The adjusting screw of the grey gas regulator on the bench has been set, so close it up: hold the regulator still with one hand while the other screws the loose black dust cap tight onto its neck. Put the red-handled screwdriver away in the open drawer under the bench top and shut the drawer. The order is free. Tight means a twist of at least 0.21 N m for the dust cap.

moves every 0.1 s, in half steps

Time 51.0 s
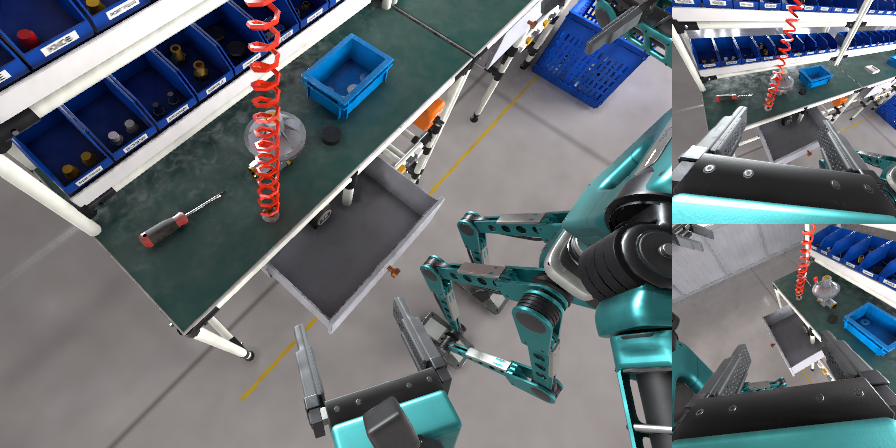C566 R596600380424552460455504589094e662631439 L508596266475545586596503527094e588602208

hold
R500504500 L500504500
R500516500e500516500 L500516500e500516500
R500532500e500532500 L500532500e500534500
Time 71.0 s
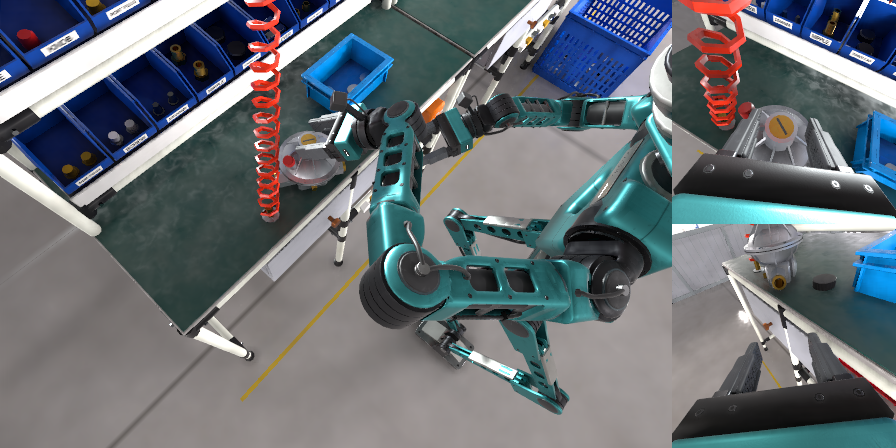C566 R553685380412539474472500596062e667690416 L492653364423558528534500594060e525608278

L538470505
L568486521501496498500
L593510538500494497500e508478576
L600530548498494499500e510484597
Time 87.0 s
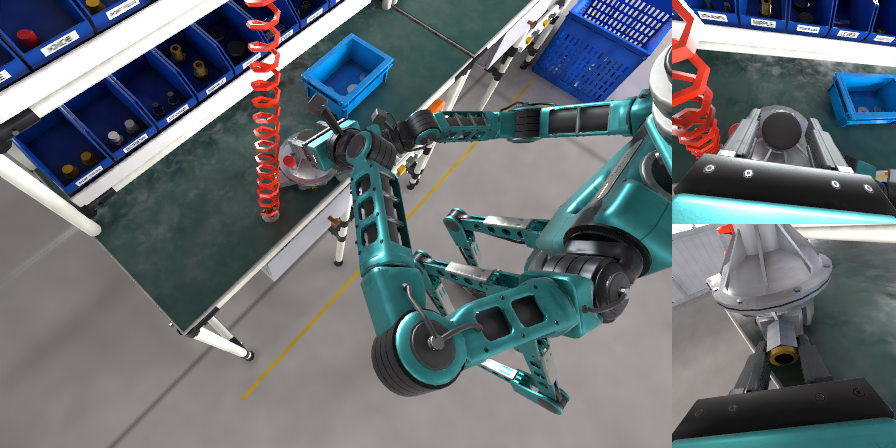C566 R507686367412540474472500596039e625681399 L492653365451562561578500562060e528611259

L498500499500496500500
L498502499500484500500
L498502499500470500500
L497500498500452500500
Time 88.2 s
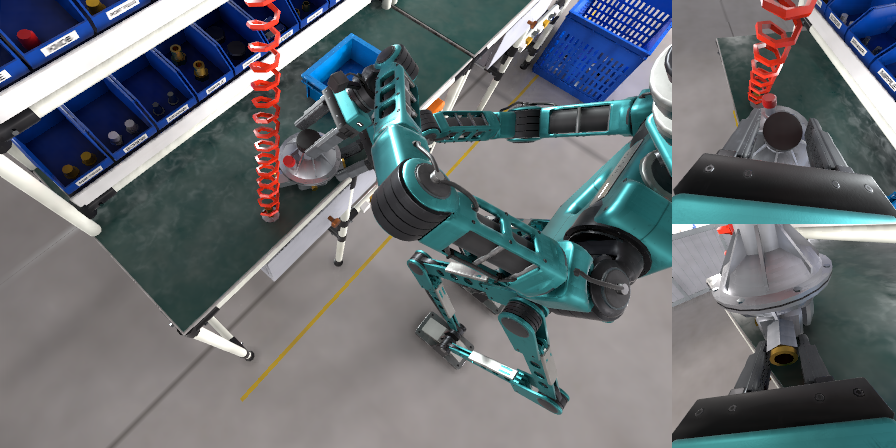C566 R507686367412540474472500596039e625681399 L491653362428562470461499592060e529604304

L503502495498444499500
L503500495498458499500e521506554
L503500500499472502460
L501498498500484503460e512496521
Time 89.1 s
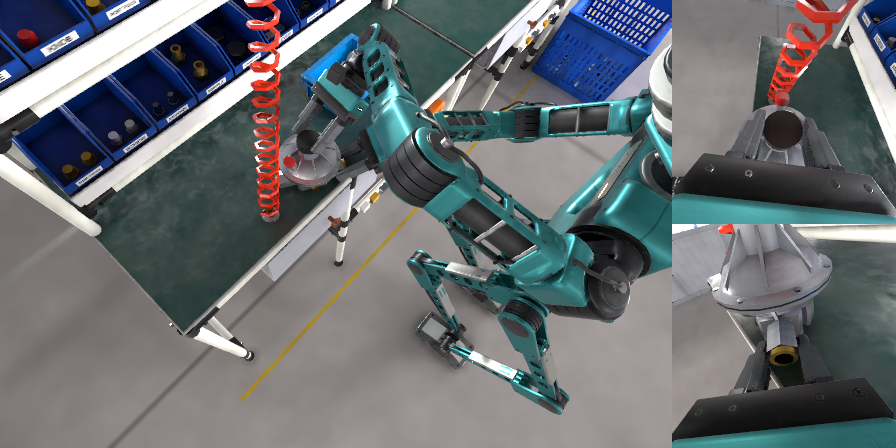C566 R507686367412540474471500596039e625681399 L492653362440562450436500577049e534605318

hold
L500498500500500500500
hold
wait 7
L498496499500512500500
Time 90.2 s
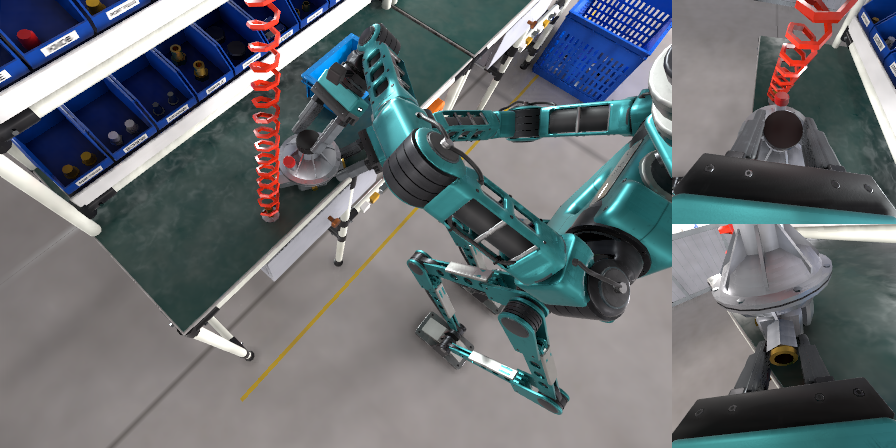C566 R507686367412540473471500596039e625681399 L492653362440562450436500577049e534605318

L497496500500526500500
L494496501500538500500
L496496502500548500500
L498496503500556500500
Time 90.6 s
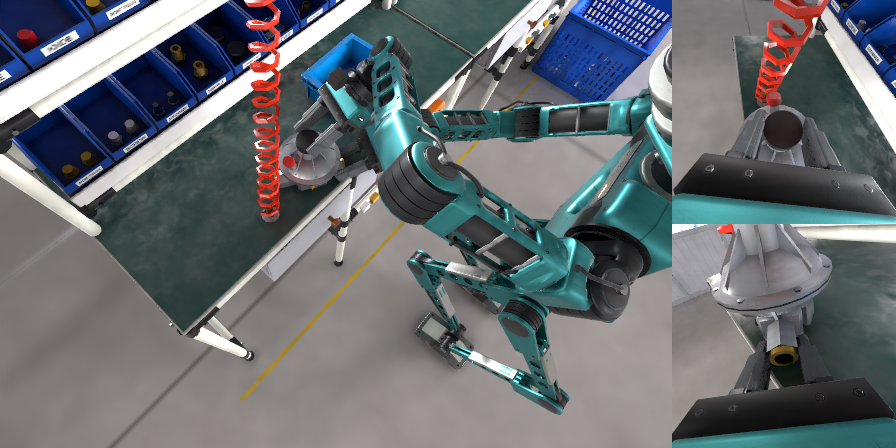C566 R507686367412540474471500596039e624681399 L491653362428562468460500591049e531602308

L498496503500560500500
L497496505500560500500
L498496506500560500500e489494414
L499496504500562500500
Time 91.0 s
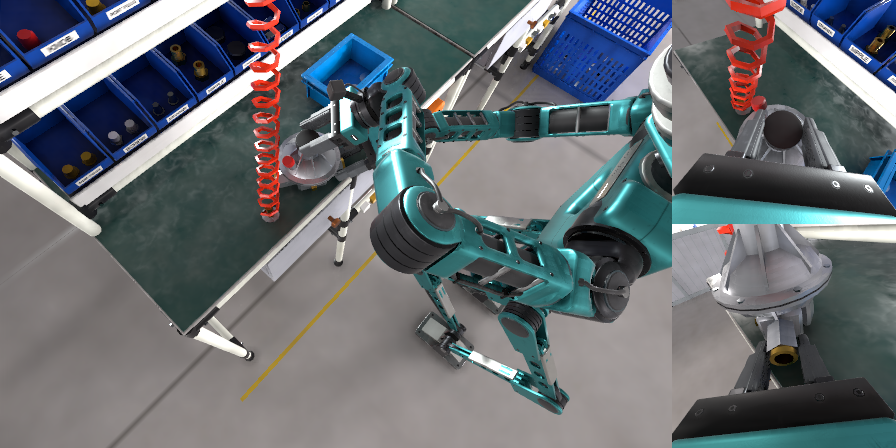C566 R507686367412540474472500596039e624681399 L491653363422562503504500600049e528600290

L501496506500562500500
L501496506500560500500
L501496506500558500500
L502496504500550500500e504518435
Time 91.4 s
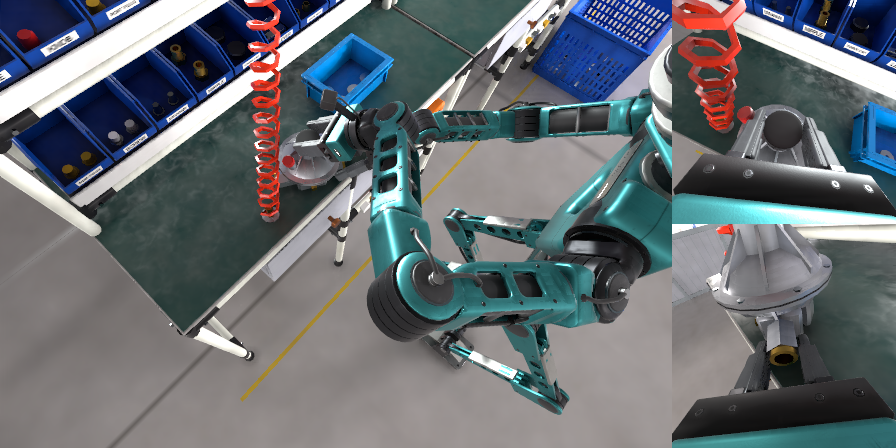C566 R507686367412540474472500596039e624681399 L491653364430562534543500590049e527605271

L502496504500542500500
L502496504502536501500
L502496504502530501500
L502496504500526500500e501522474
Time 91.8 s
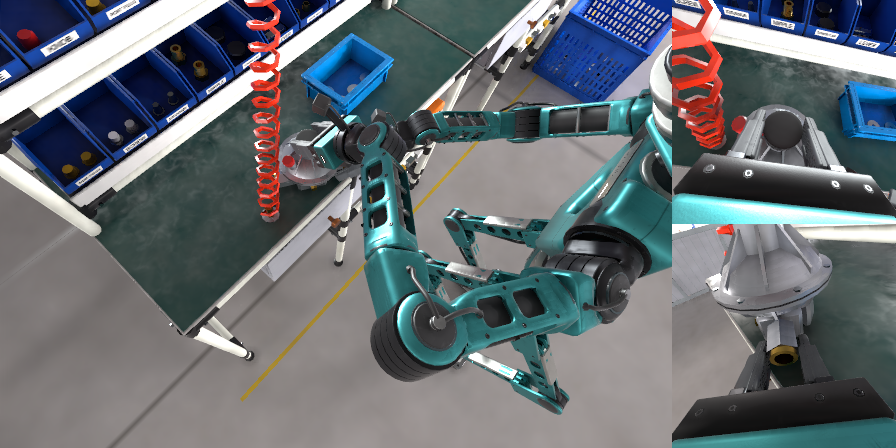C566 R507686367412540475472500596039e625681399 L491653365443562554569500573049e528608263

L500496503500522500500
L502496501502518501500
L502496501502514501500
hold
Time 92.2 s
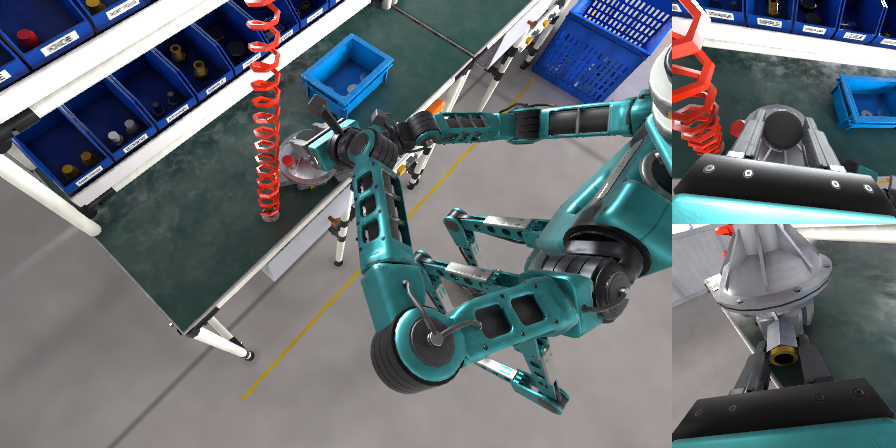C566 R506686367411540476474500596039e625681398 L491653365449562559575500566049e528611260

hold
R500502500500498500523
R503500502
R523492509500498500500
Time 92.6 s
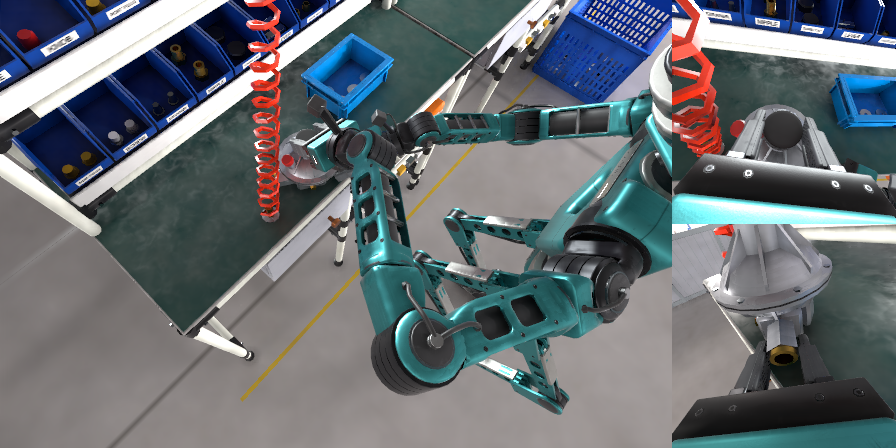C566 R506686367411540477475500597039e625682398 L491653365450562560577499564049e528611259

R550480516 L500492503500504500500
R579468523500496500500 L493480507498494503500
R601462529 L482472512495480507500
R608462531 L491468538500466503500
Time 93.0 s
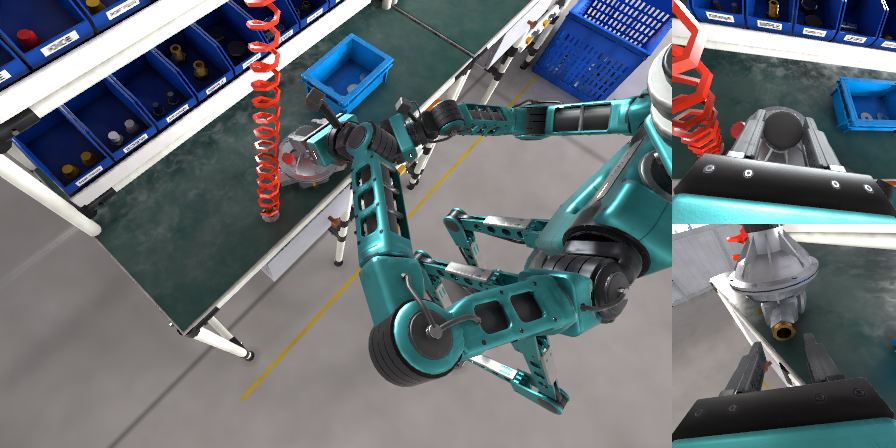C566 R522680372412540476474500597057e636686405 L491651367447563557573500568049e527609263

R610466535 L484476547502450501500
R605472534 L468484546502446501500
R596474530 L452488537502448504500
R576478524 L441494522500456503500e506490585
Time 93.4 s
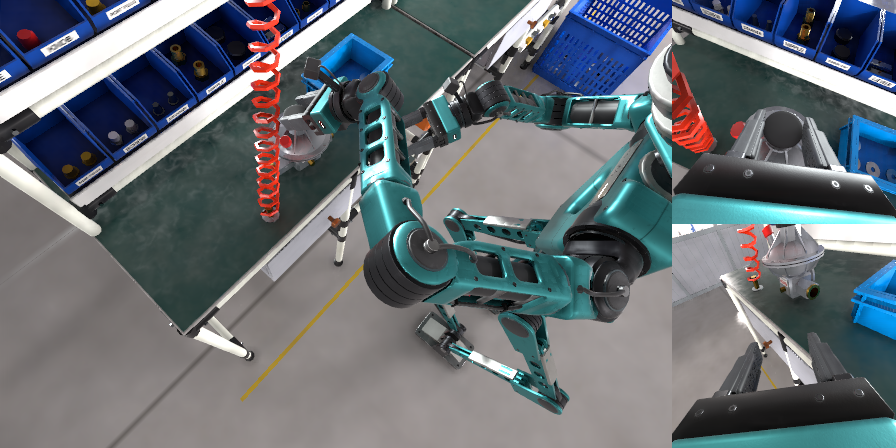C566 R544674379411540476474500596062e654687415 L483648377429563533542500591049e526604286

R555484516 L440500512502468501500e505500562
R530492506 L454504502502482501500e502506536
R509496501 L476512500500492503500
L491512499500496503500
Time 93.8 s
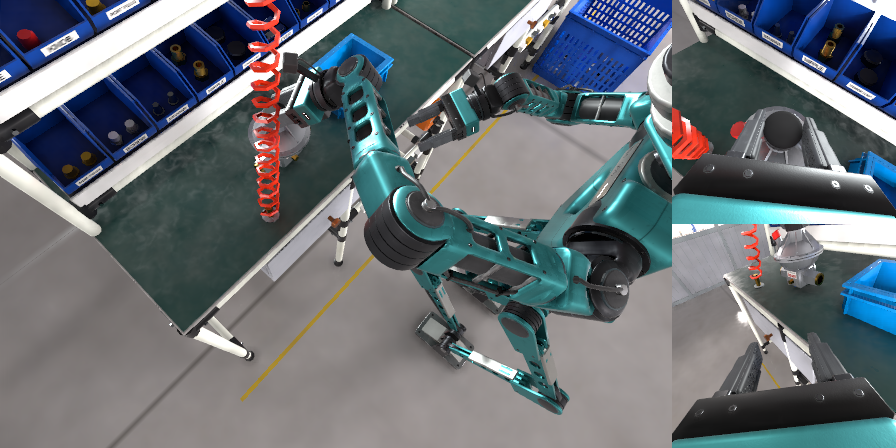C566 R552672382412540476474500596062e660687418 L473651378425562521526500596049e527605295

L498508499
hold
L503498500
hold
hold
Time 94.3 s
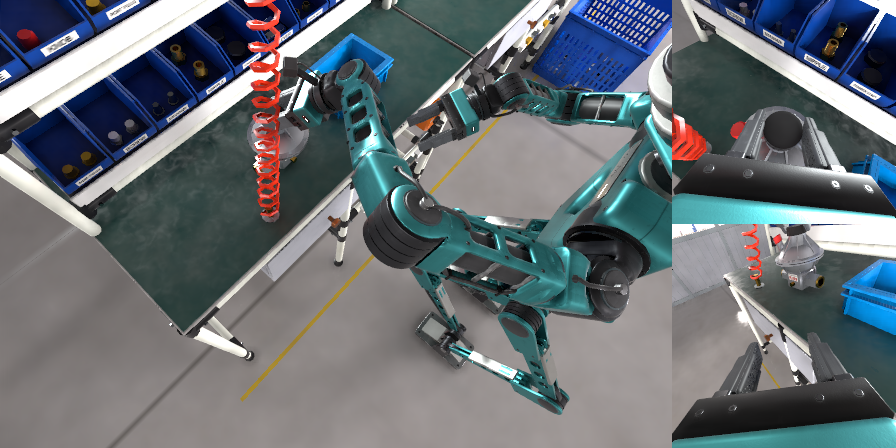C566 R552672382412540475473500596062e660687418 L473653379424562520525500597049e526606296

L501500498
L501502498
hold
L500508500500500497514
hold
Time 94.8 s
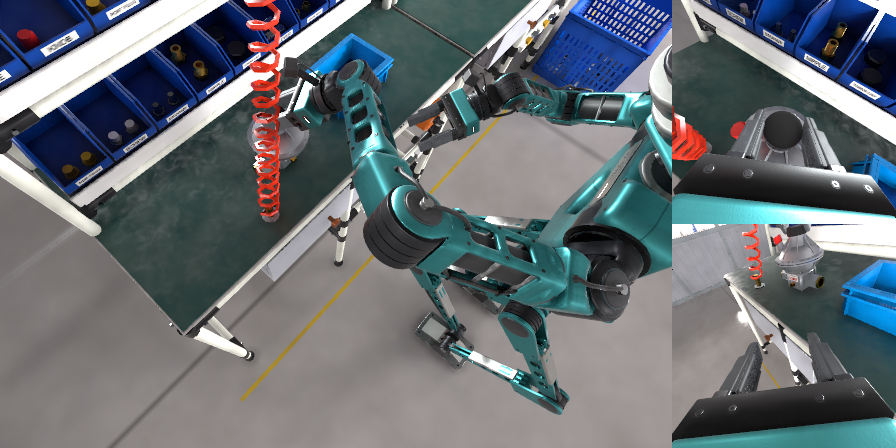C566 R552672382412540475473500596062e660687418 L473653378424561520526500597049e526606296

hold
L497504498500500500500
L503498500
L521486498
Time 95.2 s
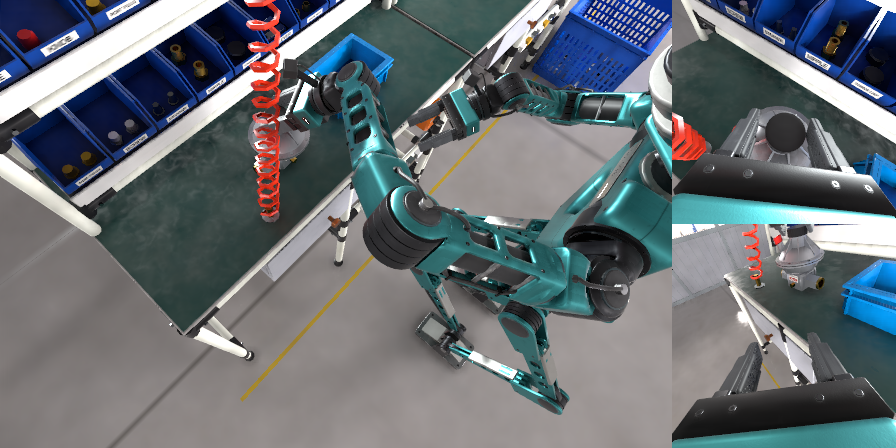C566 R552672382412540475473500596062e660687418 L473653378424562520526500597063e526606296

L542472495
L565462487500502500500
L584460478500506500500
L596464467501510498500e511466456
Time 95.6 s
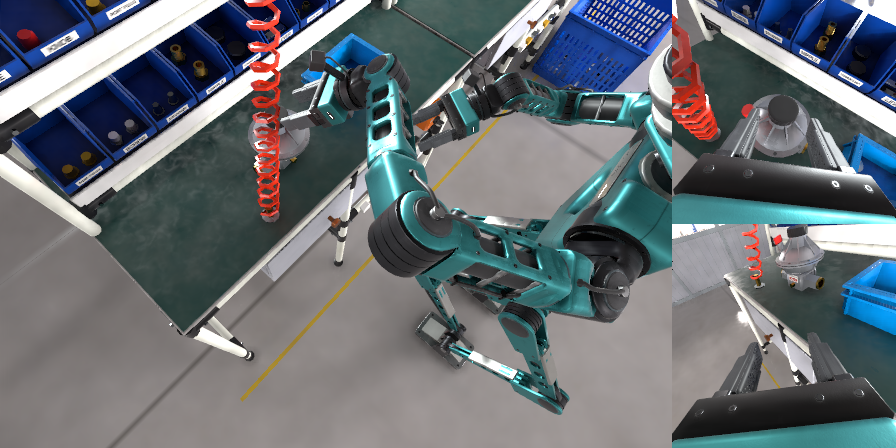C566 R552672382412540475473500596062e660687418 L487646376424562522528500596063e527601291

L600470462498512499500
L594476460498510499500
L584482464498510499500
L565486470498508499500
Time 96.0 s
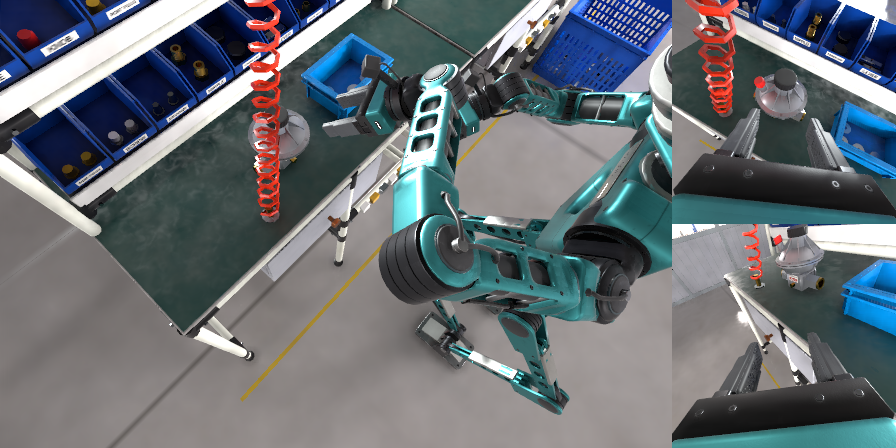C566 R552672382412540475473500596062e660687418 L505640368426562528535500594063e530596281

L547490479500506500500
L524496490
L507500497
hold
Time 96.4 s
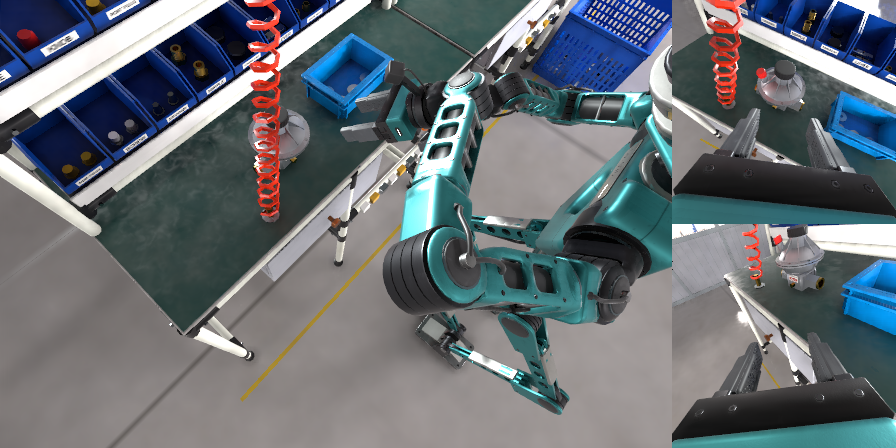C566 R552672382412540475473500596062e660687418 L514639364427561531539500592063e530595278

L500500500
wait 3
L500502500
Le503494500
hold
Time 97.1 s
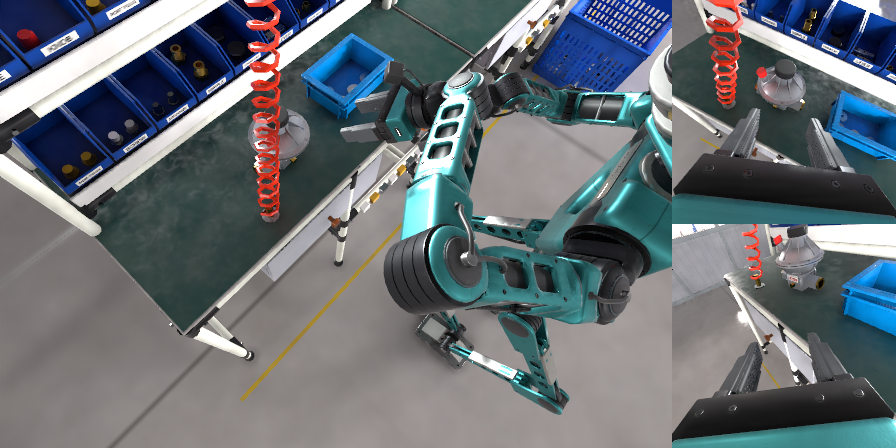C566 R552672382412540475473500596062e660687418 L514639364427562530539500592063e530595278

hold
hold
hold
hold
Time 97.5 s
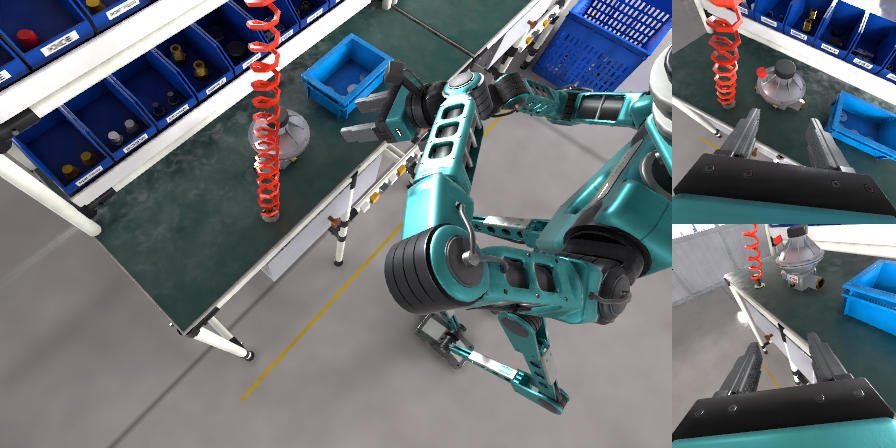C566 R552672382412540475473500596062e660687418 L514639364427562531539500592063e531594278

hold
hold
hold
hold
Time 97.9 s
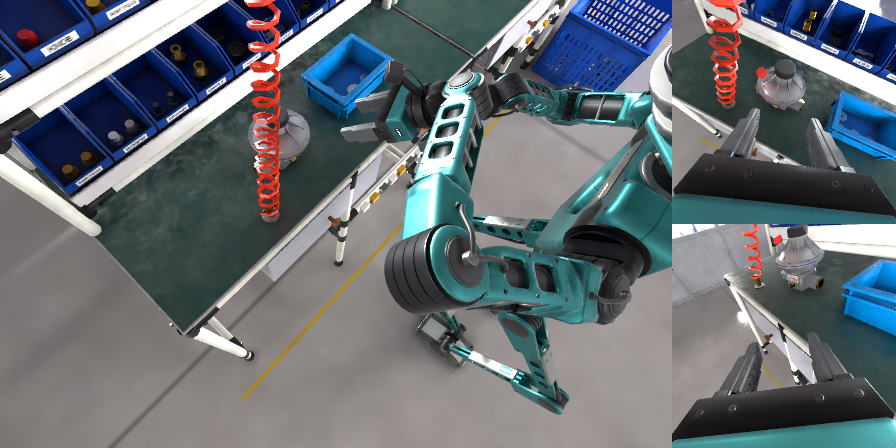C566 R552672382412540475473500596062e660687418 L514639364427562531539500592063e531594278

done
